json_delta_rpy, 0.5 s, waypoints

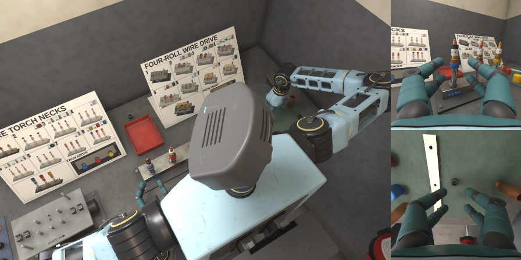R 354 -429 70, 0 0 -100, 4 -100 0, 30, tips 18 -23 131, 19 23 131, -19 23 131, -19 -23 131. L 290 150 120, 90 -38 22, -39 -92 0, 42, tips 19 29 131, 19 -30 132, -19 -29 131, -19 29 131. Base. Camera -88 165 1079, 45 -23 -86, -49 -87 -2

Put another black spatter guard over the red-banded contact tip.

{"right": {"position": {"x": -1.2, "y": 5.0, "z": -54.5}, "rotation": {"roll": -0.1, "pitch": -0.1, "yaw": 0.0}, "grip": 0.26, "thumb": {"thumb_x": 0.0, "thumb_y": -0.5, "thumb_z": 0.0}, "index": {"index_x": 0.0, "index_y": -0.3, "index_z": -0.1}, "middle": {"middle_x": 0.0, "middle_y": -0.3, "middle_z": 0.0}, "ring": {"ring_x": 0.0, "ring_y": 0.4, "ring_z": -0.1}}, "left": {"position": {"x": -0.1, "y": 0.1, "z": 0.0}, "rotation": {"roll": -0.1, "pitch": 0.0, "yaw": 0.0}, "thumb": {"thumb_x": 0.0, "thumb_y": 0.1, "thumb_z": 0.0}, "index": {"index_x": 0.0, "index_y": 0.4, "index_z": -0.1}, "middle": {"middle_x": 0.0, "middle_y": 0.2, "middle_z": -0.3}, "ring": {"ring_x": 0.0, "ring_y": 0.3, "ring_z": 0.0}}, "base": {"forward": -0.1, "left": 0.0, "turn_left": 0.0}}
